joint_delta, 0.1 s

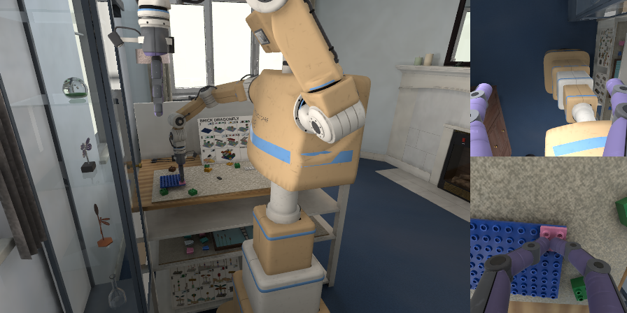R joints 73 61 -105 79 -60 -3 16, 349 -487 50, 0 0 -100, -5 100 0, 0, tips 0 -6 146, 0 8 147. L joints 155 -5 -145 66 -80 78 -137, 397 182 546, 4 0 -100, 0 -100 0, 126, tips 0 75 146, 0 -74 147. Torso joints 581. Base. Camera 375 785 641, -22 -91 -35, -97 24 -1

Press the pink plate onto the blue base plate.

R494497499496506499499500t500508496i500487493 B500500500
